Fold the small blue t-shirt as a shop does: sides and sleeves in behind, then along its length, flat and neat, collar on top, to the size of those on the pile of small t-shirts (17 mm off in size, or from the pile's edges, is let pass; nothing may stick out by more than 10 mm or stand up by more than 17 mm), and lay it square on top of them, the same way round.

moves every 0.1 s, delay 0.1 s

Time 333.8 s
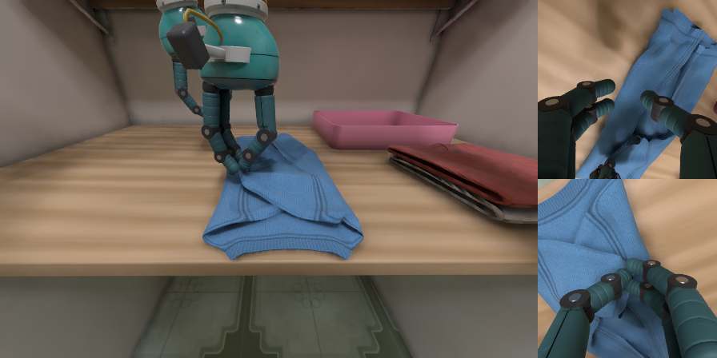C528 R487524307496600500406496534000t500496646i512507648m488503646e564459300 L469511348517597516584477549027t500523646i512480646m488479646e399448293 E502528

R494508501500502500500 L500500503501499500500
R495508502500502500500 L500500502500499500500
R497505501 L500500501
L500500501
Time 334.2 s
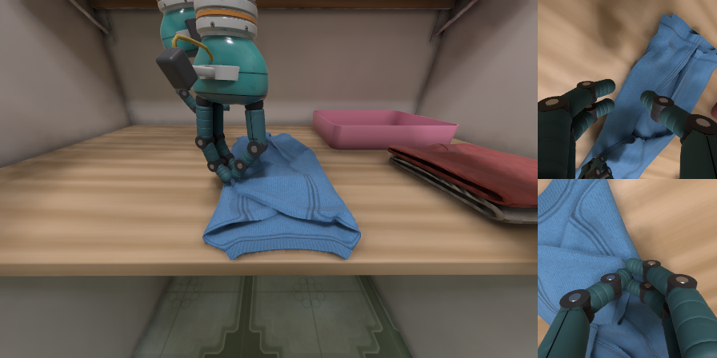C528 R484528308496600499407496537000t500496646i512507648m488503646e561462301 L468511349517597517583477550027t500523646i512480646m488479646e400448294 E502528

hold
hold
R500501501
R501503501
R501504500
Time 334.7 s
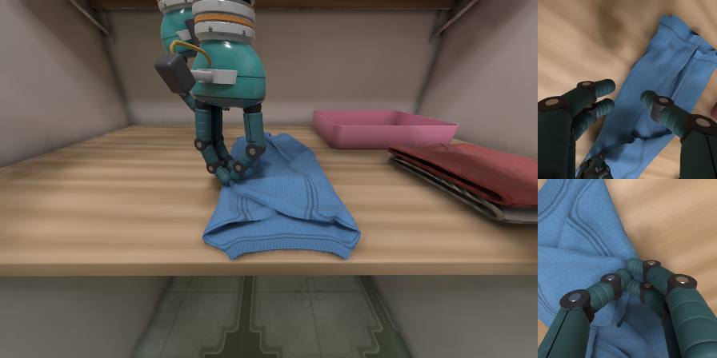C528 R484528308496600500407496537000t500496646i512507648m488503646e561462301 L468511349517597517583477550027t500523646i512480646m488479646e400448294 E502528

R501503500
hold
hold
hold
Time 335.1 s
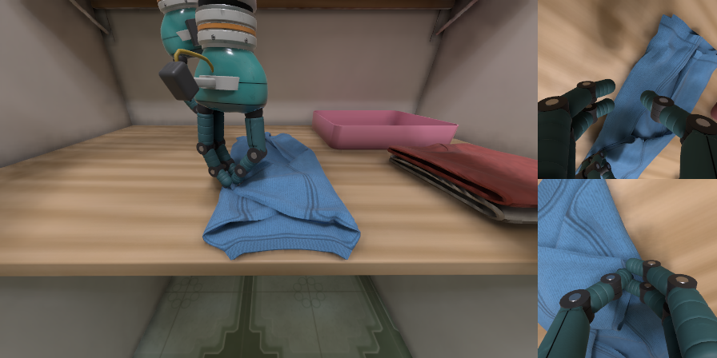C528 R485529308496600500407496537000t500496646i512507648m488503646e561462301 L468511349517597517583477550027t500523646i512480646m488479646e400448294 E502528

R499500500t500506497i500493497m500498499 L500501502500498500500
Rt500498498i500500498m500505500 L501502503500496499500
R498500500t500489499i500507498m500511500 L502503505501495499500
Rt500487500i500510499m500513501 L502503506501494499500
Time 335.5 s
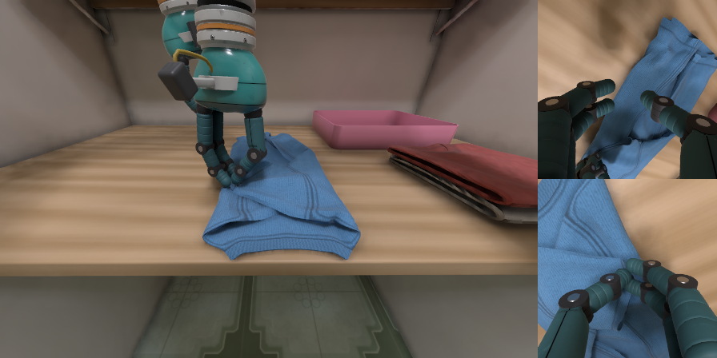C528 R484529308496600500407496537000t500495646i512507647m488504646e561462301 L469512350517597518581476553027t500523646i512480646m488479646e400448294 E502528

R499499499t500487500i500510500m500511501 L502502507500494499500
R500498499t500493500i500506500 L503502508500494499500
R501495500500499500500t500498500 L503502509501493499500
R501492501 L504503509501492498500
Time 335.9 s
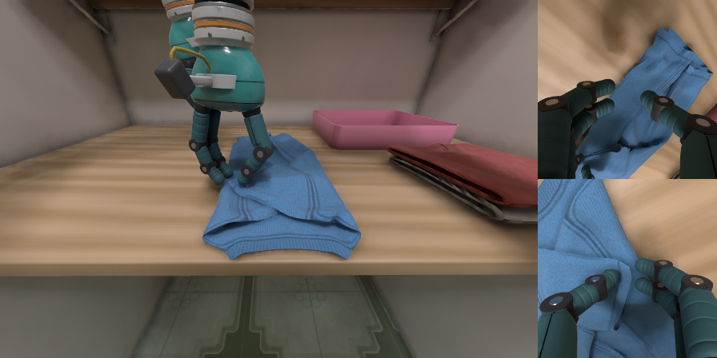C528 R484528307496600500407496537018t500482645i512516647m488516647e560462301 L470512353517597520576475560027t500523646i512480646m488479646e402449295 E502528

R502487503500499500500 L504503508501492498500
R503483504500498500500 L504503508501492499500
R503484505500498500500 L504503509501491499500
R504487506500497500500 L505504509501491498500
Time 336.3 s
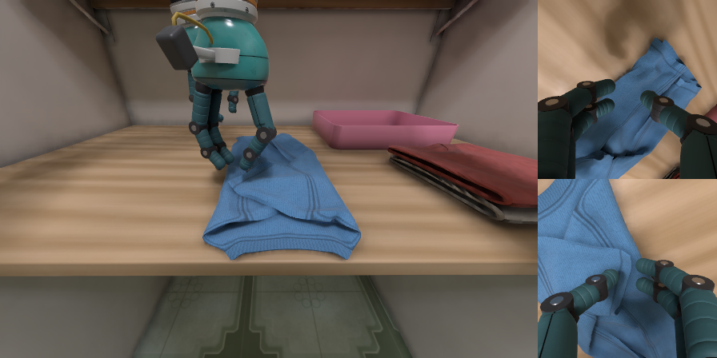C528 R485522309496600500406496535018t500482646i512517646m488517647e561459301 L471514357516596523567472569027t500523646i512480646m488479646e404450296 E502528

R510491511501495499500e507492499 L504504509501491498500
R516495518501494499500e512493498 L504503509501491499500
R521498525501493500500 L504502509501491499500
R524499529502492500500 L504502509501491498500
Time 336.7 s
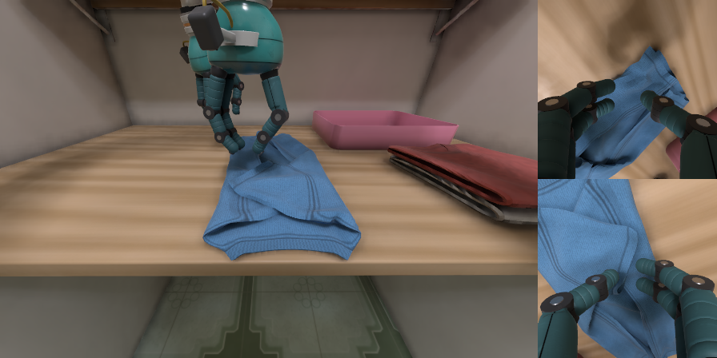C528 R490519315496600500404496528018t500482646i512517646m488517647e564456300 L473515361515595527556470577027t500523646i512480646m488479646e407451298 E502528

R524499530502492500500 L504504509500491498500
R522498530501493500500 L505503509501492498500
R520499527501493499500 L504503509501492499500
R518501523501494499500 L504503508501492499500
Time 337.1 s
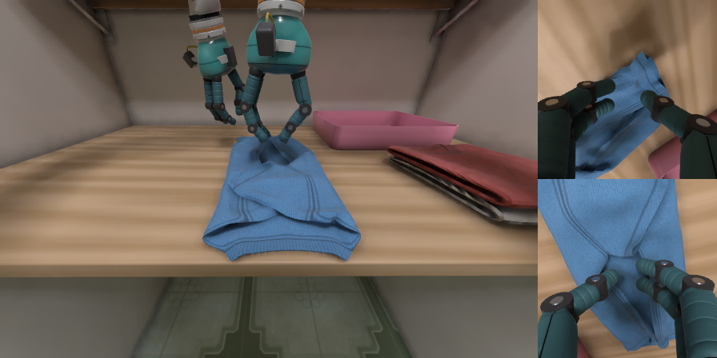C528 R500519328496600502401496517018t500482646i512517646m488517647e571457299 L475517365514595529545468583027t500523646i512480646m488479646e411452299 E502528

R515503521500495499500 L504502508501492499500
R513505521499495499500 L504502507501492498500
R512506518499495499500 L504502507500492498500
R511507516500495499500 L504503507500493499500
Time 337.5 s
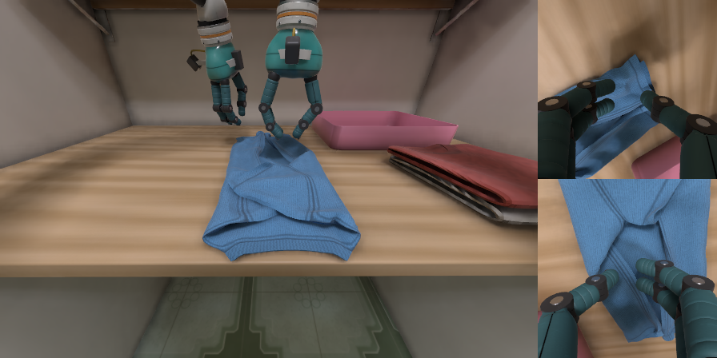C528 R507520337497600501400497508018t500482646i512517646m488517647e573459299 L477518368512594532533466588027t500523646i512480646m488479646e414453300 E502528

R509508514500496498500 L504503506501494499500
R507509512499496498500 L503502505501494499500
R505508510499497499500 L501502505500495499500
R504507508500498500500 L501501505500496500500
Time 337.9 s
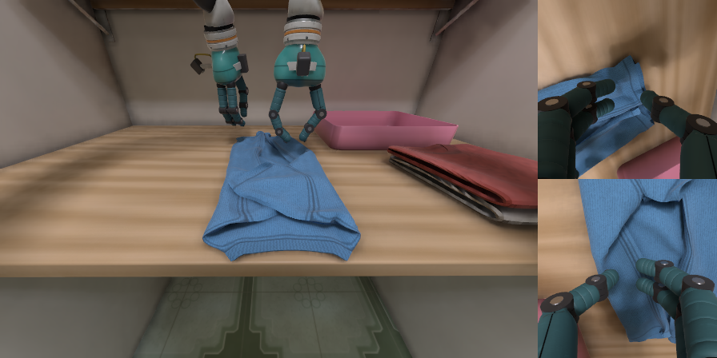C528 R510524343499600499400499502018t500482646i512517646m488517647e571461299 L478519371511594533524465591027t500523646i512480646m488479646e417454302 E502528

R502504505 L501500503501497500500
R501502502500499499500
Re499496500 L500500500500500500500
R500500500500500500500 Le501497500
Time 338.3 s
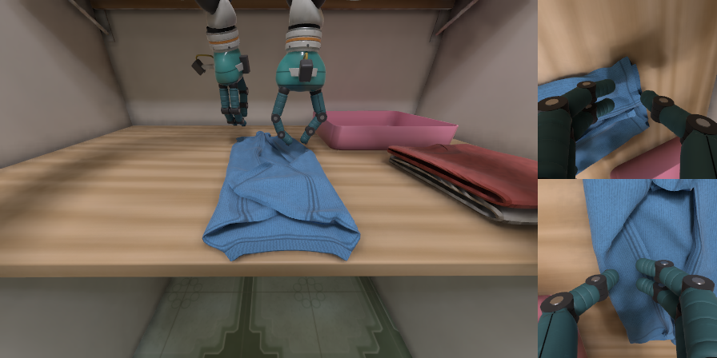C528 R511525345500600499400500500018t500482646i512517646m488517647e570462299 L478519372510593534521464591027t500523646i512480646m488479646e419454302 E502528

R500499500
hold
hold
hold
R500502503t500501499m500499499
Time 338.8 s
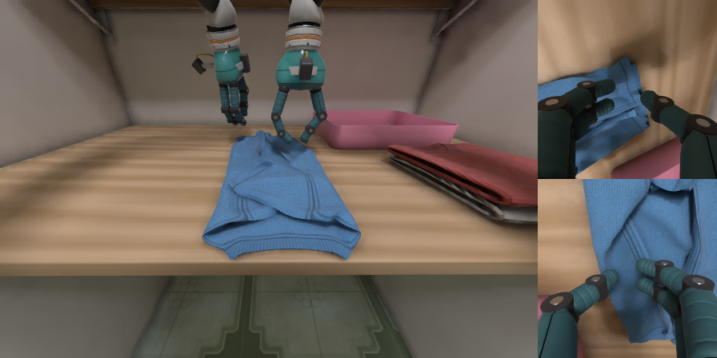C528 R511525345500600499400500500018t500482646i512517646m488517647e570461300 L478519372510594534521465591027t500523646i512480646m488479646e419453302 E502528

R500505506t500505498i500497499m500496498
R499507507t500504500i500497500m500496500
R498508507t500501500i500499500m500499500
R498509505t500503499i500497499m500498499
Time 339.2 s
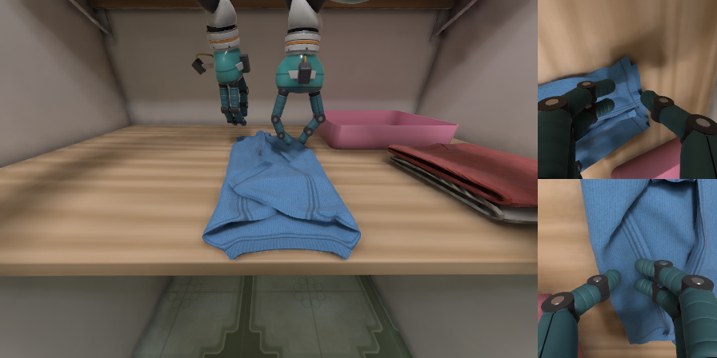C528 R511527347500600499400500500011t500486645i512515646m488514646e568462300 L478519372510594534521465591027t500523646i512480646m488479646e419453302 E502528

R498510503t500499500i500501500m500501500
R499509502t500503500i500498500m500498500
R500508501t500504499i500498500m500497500
R500505500t500504499
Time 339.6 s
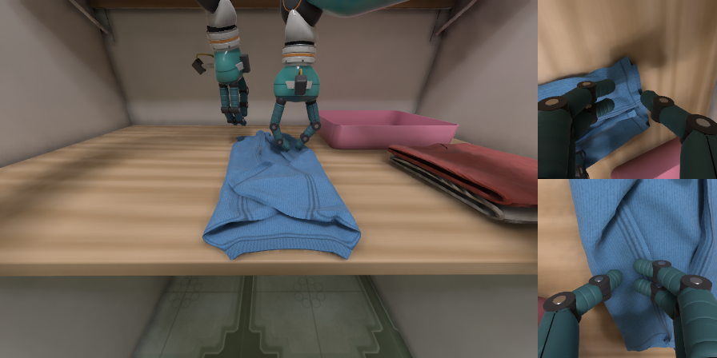C528 R510530348500600499400500500011t500486645i512514646m488513646e566464300 L478519372510594534521465591027t500523646i512480646m488479646e419453302 E502528

R500502500t500499500i500501500m500501500
Rt500501500i500498500m500499500
Rt500502500m500498500
Ri500497499
Rt500502499
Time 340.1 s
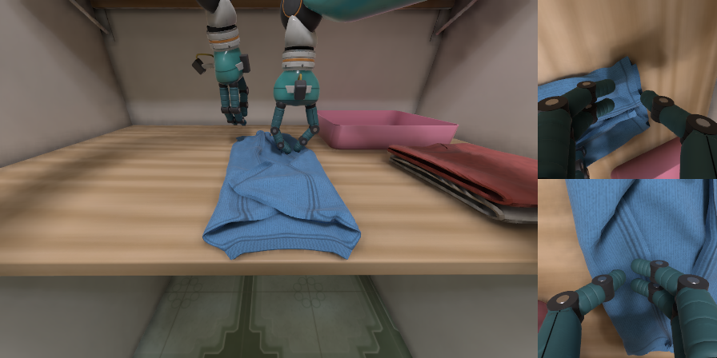C528 R510532349500600499400500500004t500490644i512512646m488510646e566465300 L478519372510594534521465591027t500523646i512480646m488479646e419453302 E502528

Rt500501500i500499500
Rt500499501i500500501m500501501
R499500501t500498501i500501501
R498500502
R496500503
R495500504
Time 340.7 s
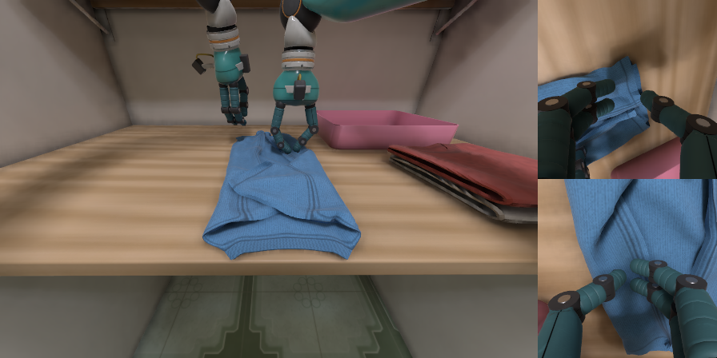C528 R510532349500600499400500500004t500490644i512511646m488510646e566465300 L478519372510594534521465591027t500523646i512480646m488479646e419453302 E502528

R495501504t500500501
R495501504
R495501504
R495500504
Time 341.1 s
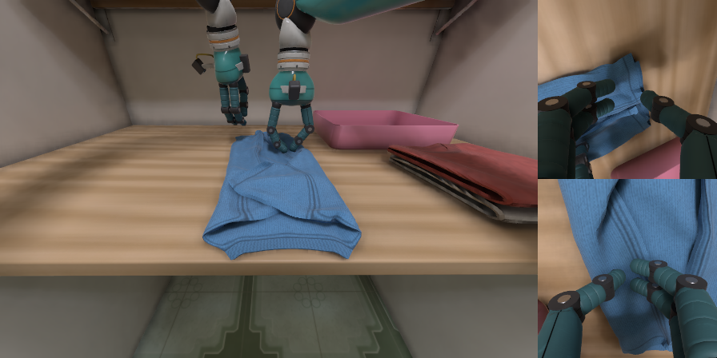C528 R508532351500600499400500500004t500489645i512511646m488510646e562466301 L478519372510594534521465591027t500523646i512480646m488479646e419453302 E502528

R496500504
R496500503
R497500501
hold
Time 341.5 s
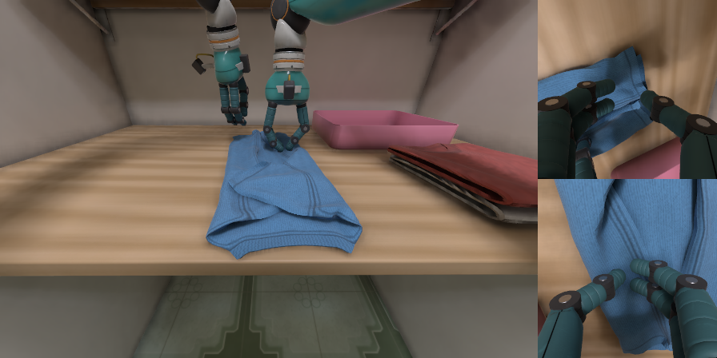C528 R506532352500600499400500500004t500490645i512511646m488510646e559466301 L478519372510594534521465591027t500523646i512480646m488479646e419453302 E502528

hold
hold
R501495500500505500500t500499500i500501501m500501500
R501491500500510500500t500493501i500506501m500507501
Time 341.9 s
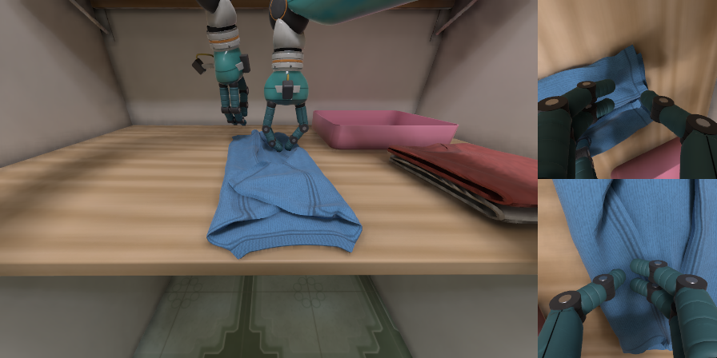C528 R506532352500600499400500501004t500490645i512511646m488510646e559466301 L478519372510594534521465591027t500523646i512480646m488479646e419453302 E502528

R501490500500511500500t500486500i500512500m500513500
R501491500500511500500t500485500i500513500m500515500
R501493500500513500500i500510500
R501495499500515500500m500506500
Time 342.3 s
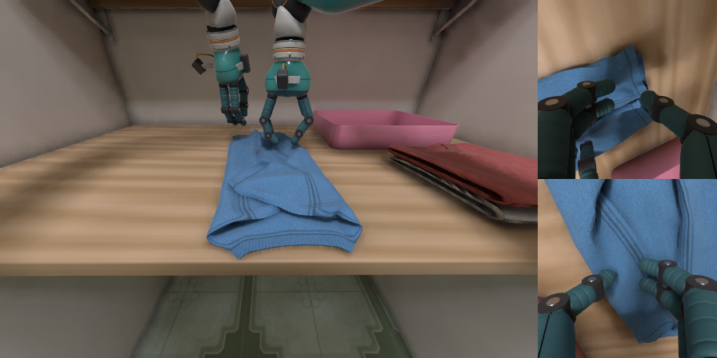C528 R506527352500600499402500518029t500476646i512522647m488522647e560464301 L478519372510594534521465591027t500523646i512480646m488479646e419453302 E502528

R502497498500515500500e503494500
R502498498500516500500
R502497498500517500500
R502498498500517500500
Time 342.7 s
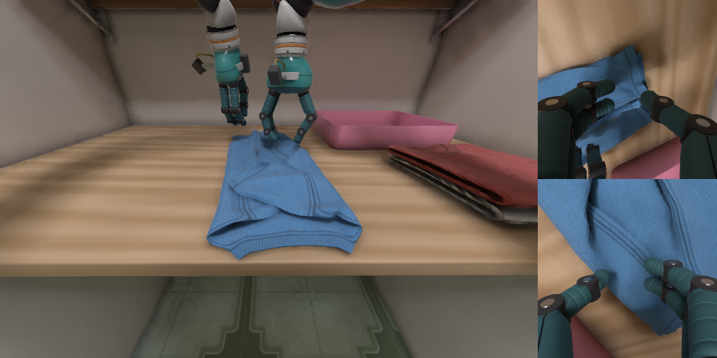C528 R507526351500600499409500541035t500473646i512525647m488526647e561462301 L478519372510594534521465591027t500523646i512480646m488479646e419453302 E502528

R502498498500516500500
R501499498500516500500
R501499498500517500500
R502500498500517500500
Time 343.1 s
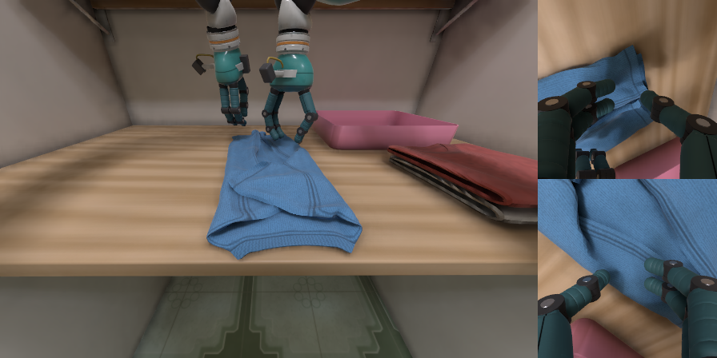C528 R507525350499600500422500563035t500473646i512525647m488526647e563462301 L478519372510594534521465591027t500523646i512480646m488479646e419453302 E502528

R501500498500517500500
R501500498500517500500
R500501498500518500500
R500501498500518500500e501497500
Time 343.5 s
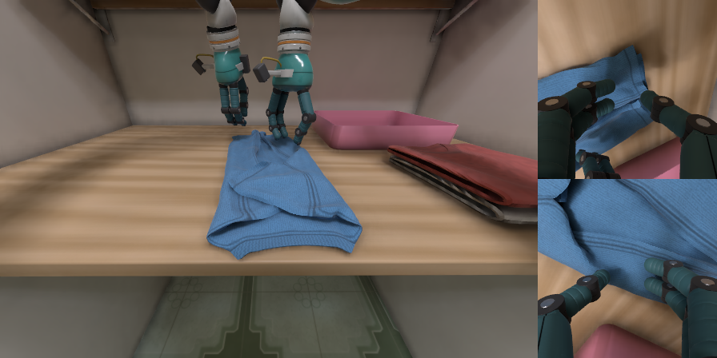C528 R508525349499600500441500581036t500473646i512525647m488526647e564462300 L478519372510594534521465591027t500523646i512480646m488479646e419453302 E502528

R500502497500518500500
R500502498500518500500
R500503498500518500500
R500503499500518500500
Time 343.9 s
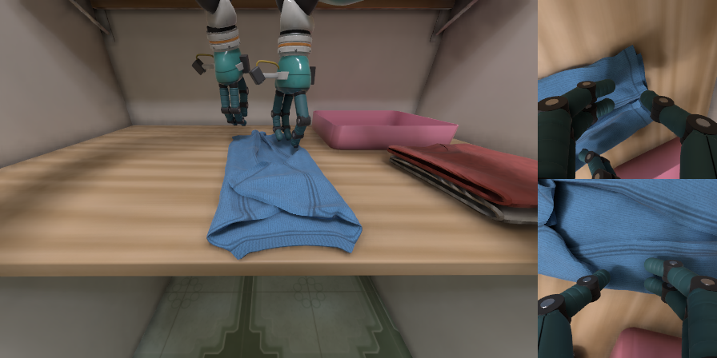C528 R508526348500600500469500595036t500473646i512525647m488526647e565462300 L478519372510594534521465591027t500523646i512480646m488479646e419453302 E502528

R501504499500518500500
R501503499500516500500
R500502499500510500500
hold
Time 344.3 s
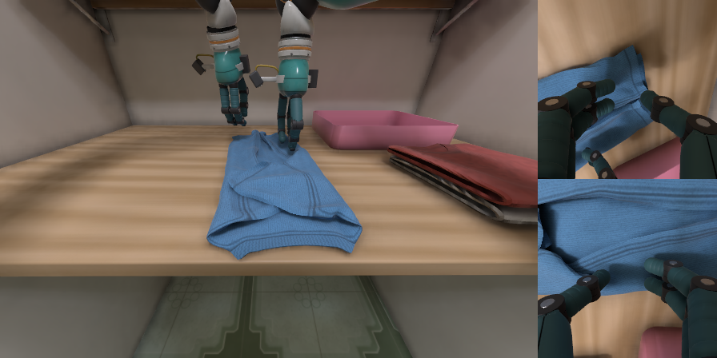C528 R508528348500600500491500600036t500473646i512525647m488526647e566462300 L478519372510594534521465591027t500523646i512480646m488479646e419453302 E502528

hold
hold
R495501501
R491503502
R491505502
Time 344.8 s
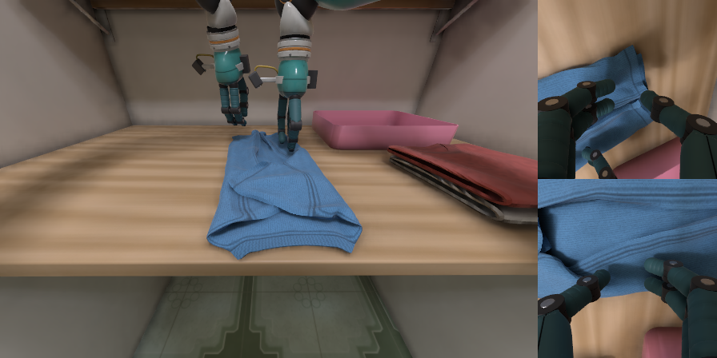C528 R507528348500600500491500600036t500473646i512525647m488526647e565463300 L478519372510594534521465591027t500523646i512480646m488479646e419453302 E502528

R494506502
R497508501
R499509501
R500506500
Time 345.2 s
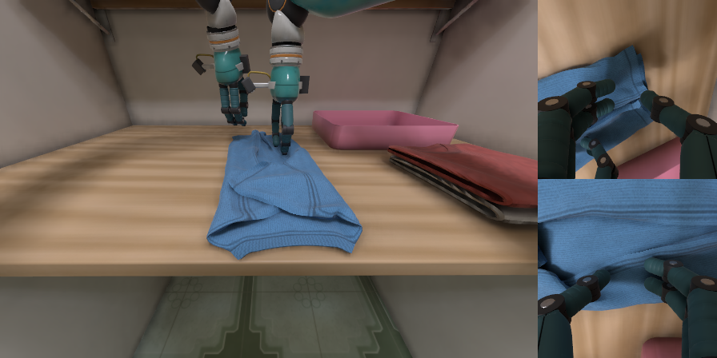C528 R504531349500600500491500600036t500473646i512525647m488526647e561464301 L478519372510594534521465591027t500523646i512480646m488479646e419453302 E502528

hold
hold
hold
Rt500505500i500495500m500495500
hold
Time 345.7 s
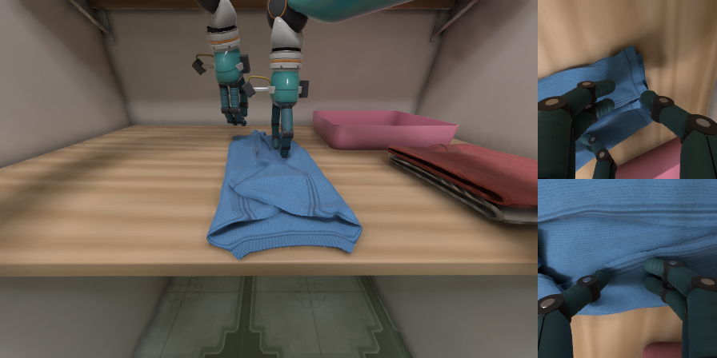C528 R504532349500600500491500600035t500473646i512525647m488526647e561465301 L478519372510594534521465591027t500523646i512480646m488479646e419453302 E502528

Rt500505500i500495500m500495500
Rt500506500i500495500m500495500
Rt500506500i500495500m500495500
Rt500506500i500495500m500495500
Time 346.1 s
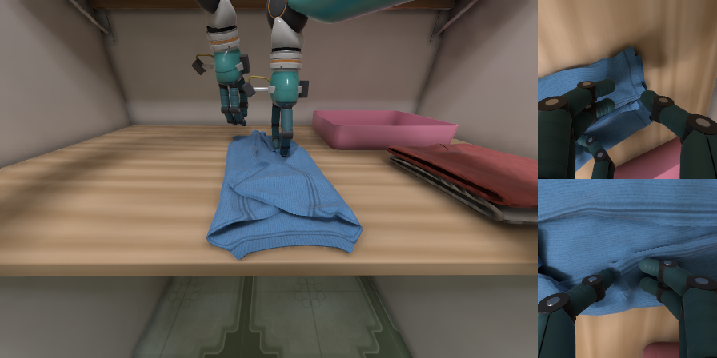C528 R504532349500600500491500600023t500480646i512520647m488520647e561465301 L478519372510594534521465591027t500523646i512480646m488479646e419453302 E502528

Rt500506500i500495500m500495500
Rt500506500i500494500m500495500
Rt500506500i500494500m500495500
Rt500506500i500494500m500495500
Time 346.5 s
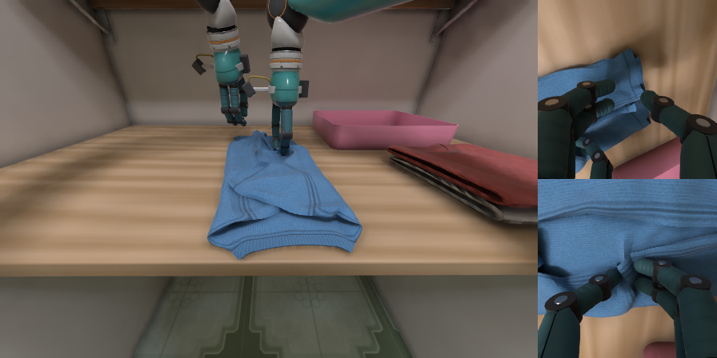C528 R504532349500600500491500600012t500486646i512515647m488515647e561465301 L478519372510594534521465591027t500523646i512480646m488479646e419453302 E502528

Rt500506500i500494500m500494500
Rt500507499i500494499m500494499
Rt500507499i500493499m500494499
Rt500503499i500493499m500493499
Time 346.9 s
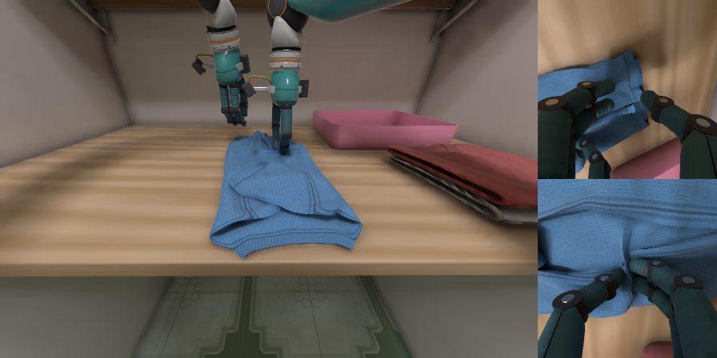C528 R504532349500600500491500600003t500490647i512510648m488510647e561465301 L478519372510594534521465591027t500523646i512480646m488479646e419453302 E502528

Ri500493499
Ri500497498m500493499
Rm500493499
Ri500499499m500492499
R500500501t500507497i500495498m500496498
R499497502t500511495i500491497m500493496e498495500
R498495502t500515493i500488495m500490494
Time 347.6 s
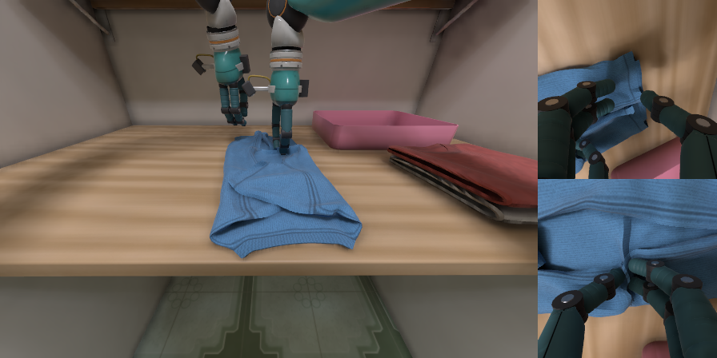C528 R504532349500600500491500600002t500489647i512509647m488507648e561464301 L478519372510594534521465591027t500523646i512480646m488479646e419453302 E502528

R498493503
R497495502
R496498503
R495500504
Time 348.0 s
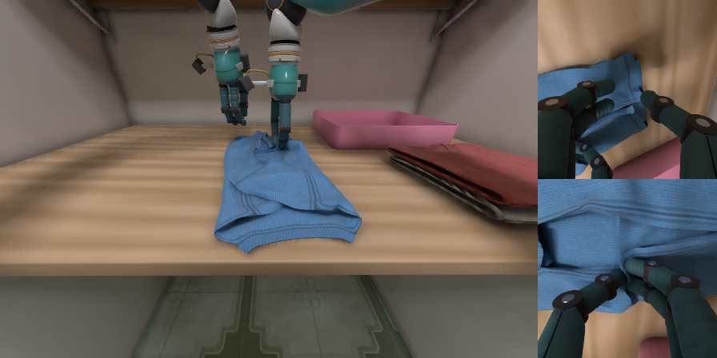C528 R504529350500600500491500600000t500491646i512506646m488506647e560463301 L478519372510594534521465591027t500523646i512480646m488479646e419453302 E502528

R494500505m500491496
R496499503
R498499501
hold
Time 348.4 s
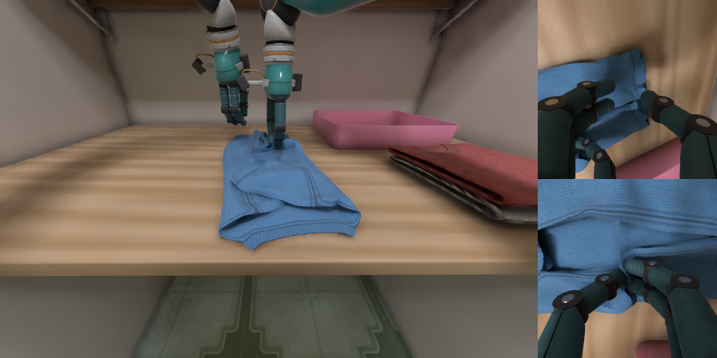C528 R501529351500600500491500600000t500491646i512506646m488506647e556463301 L478519372510594534521465591027t500523646i512480646m488479646e419453302 E502528

hold
hold
R502501499
R504502497
R505503496
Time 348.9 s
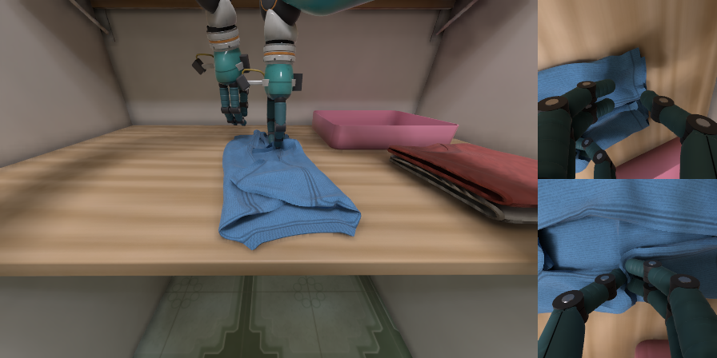C528 R502529351500600500491500600000t500491646i512506646m488506647e557463301 L478519372510594534521465591027t500523646i512480646m488479646e419453302 E502528

R505503495
R505504496
R505505498
R503505498
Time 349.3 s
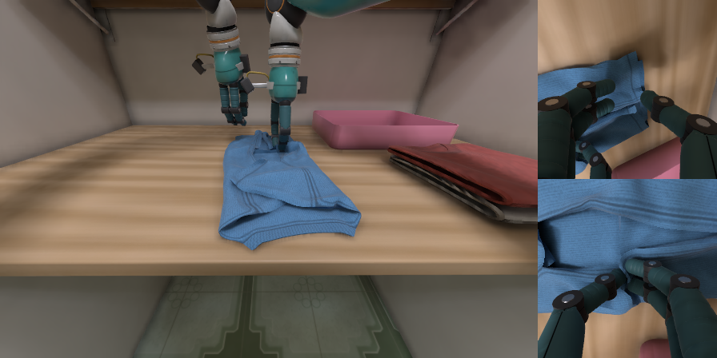C528 R504531350500600500491500600000t500491646i512506646m488506647e560464301 L478519372510594534521465591027t500523646i512480646m488479646e419453302 E502528

R502505498
R502503499
Ri500491497
hold
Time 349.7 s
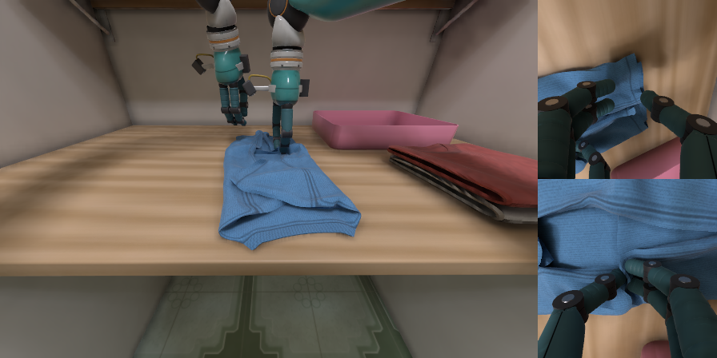C528 R505532349499600501491499600000t500491646i512506646m488506647e561464301 L478519372510594534521465591027t500523646i512480646m488479646e419453302 E502528

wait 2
Rt500512495i500493497m500493497
Rt500503497i500501499m500500499
Rt500494499i500509500m500508500
Rt500490499i500512500m500511500
Rt500490500i500512501m500511500
R500501500i500510501m500510500
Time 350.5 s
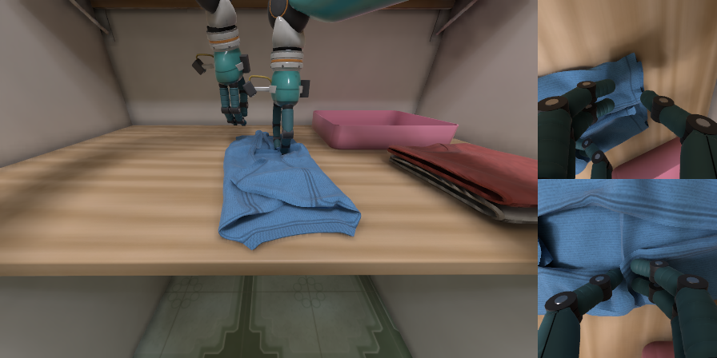C528 R505532349499600500491500600015t500483645i512515646m488515646e561465301 L478519372510594534521465591027t500523646i512480646m488479646e419453302 E502528

Ri500507501m500507500
Rt500498500
Rt500499500i500502500
Rt500505499i500496499m500497500
Rt500509497i500492498m500493498
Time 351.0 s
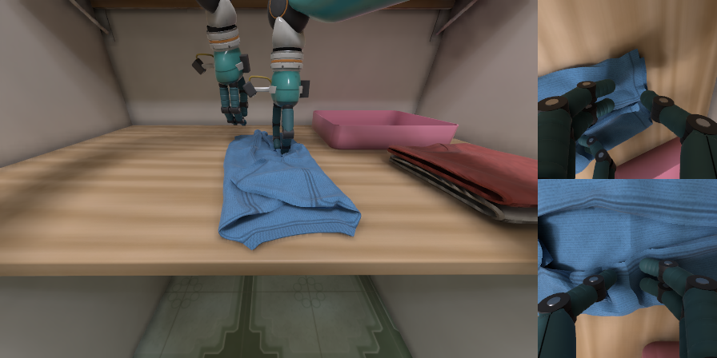C528 R505532349500600500491500600024t500480645i512521647m488521646e561465301 L478519372510594534521465591027t500523646i512480646m488479646e419453302 E502528

Rt500511497i500491498m500491498
Rt500508497i500493498
Rt500503499i500496499
Rt500499501i500499501m500499501
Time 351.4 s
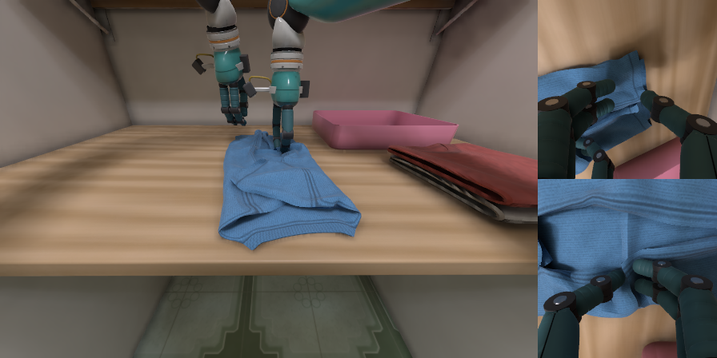C528 R505532349500600500491500600006t500490642i512513645m488514645e561465301 L478519372510594534521465591027t500523646i512480646m488479646e419453302 E502528

Rt500497502i500501501m500501501
Rt500497502
Ri500501501m500501501
Rt500498501i500501501
Rm500501501
Rt500497501i500502501m500502501
Rt500491501i500508501m500507501
Rt500485501i500514501m500513501
